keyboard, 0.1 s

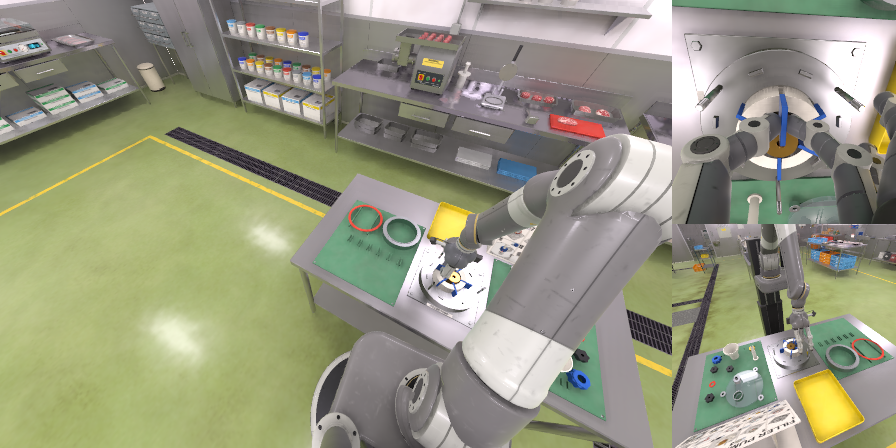R 425 795 395, 4 100 7, 51 -8 86, 1, tips 0 -14 175, 30 95 176, 0 10 178, -30 95 177. Base. Camera 911, 0 80 60, 100 0 0

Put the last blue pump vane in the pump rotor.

> f2 x1
